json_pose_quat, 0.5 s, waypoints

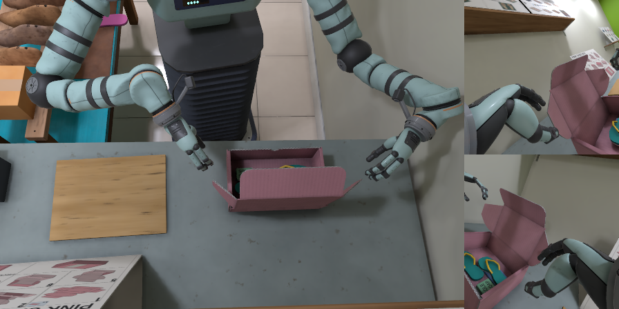R 481 -90 179, 25 43 -87, 95 9 31, 43, tips 12 11 104, 18 68 105, 3 67 105. L 591 274 208, 16 -65 -74, -71 44 -54, 44, tips 13 -11 104, 18 -68 105, 4 -68 106. Base. Camera 771 -115 981, -32 10 -94, 20 98 4
{"right": {"position": [0.481, -0.090, 0.179], "rotation": [0.046, -0.627, -0.736, -0.251], "gripper": 0.043, "thumb": [0.012, 0.011, 0.104], "index": [0.018, 0.068, 0.105], "middle": [0.003, 0.067, 0.105]}, "left": {"position": [0.591, 0.274, 0.208], "rotation": [0.068, 0.393, -0.847, 0.351], "gripper": 0.044, "thumb": [0.013, -0.011, 0.104], "index": [0.018, -0.068, 0.105], "middle": [0.004, -0.068, 0.106]}, "base": [0.000, 0.000, 0.000]}

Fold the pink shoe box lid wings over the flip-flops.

{"right": {"position": [0.556, -0.099, 0.205], "rotation": [0.057, -0.527, -0.771, -0.353], "gripper": 0.044, "thumb": [0.012, 0.012, 0.104]}, "left": {"position": [0.631, 0.262, 0.205], "rotation": [0.148, 0.408, -0.844, 0.317]}}
